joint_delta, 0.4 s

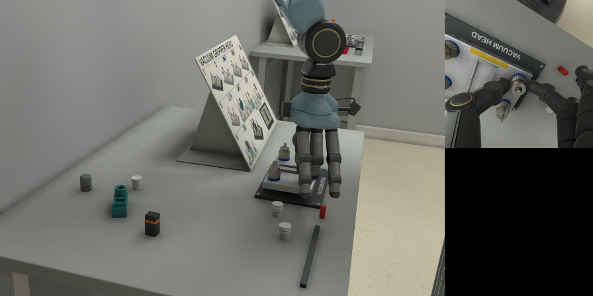R joints -30 84 2 132 2 -36 -93, 280 147 67, 0 1 -100, -53 85 1, 25, tips 0 -26 175, 30 98 175, 0 23 177, -30 98 175. Torso joints 910. Base. Camera 49 1141 488, 37 -86 -35, -91 -41 5

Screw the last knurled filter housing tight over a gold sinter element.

R340514403496351482291499t500501500i500499500m500500500r500499500 T504 B500500500
